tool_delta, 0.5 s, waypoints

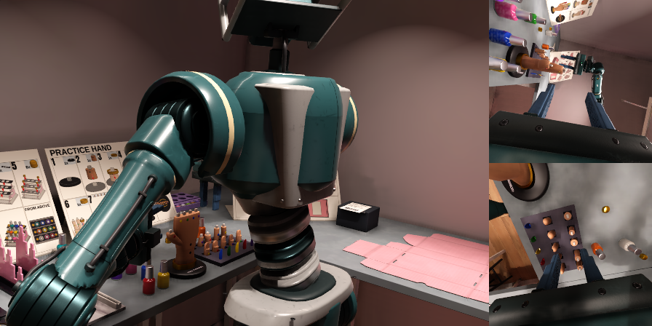R -76 391 1394, 0 100 0, -81 0 59, 36. L -172 344 1046, 26 0 97, 0 -100 0, 56. Base. Camera 527, 1 18 98, 100 -7 0

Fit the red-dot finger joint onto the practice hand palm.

R490506565500500500500 L500500500
